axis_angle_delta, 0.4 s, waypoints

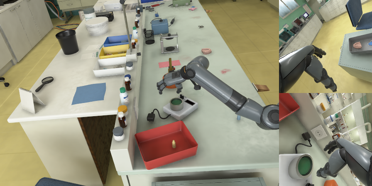R 407 -794 120, -17 -40 -90, 70 -70 17, 70, tips 17 4 124, 28 90 125, 6 90 125, -13 40 67. L 607 -13 260, 0 0 -100, -100 0 0, 96, tips 17 13 122, 29 -106 123, 6 -107 125, -18 -107 121. Camera 1103 -118 792, -50 -66 -56, -73 67 -14

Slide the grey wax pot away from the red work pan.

right position: -0.4 3.5 0.2; rotation: 0.20 -0.11 -0.97 26.0; gripper: 9.3; thumb: 0.0 -1.3 -0.1; index: 0.1 1.2 0.0; middle: 0.0 1.2 0.0; ring: 0.0 0.0 0.0
left position: 0.0 0.0 0.0
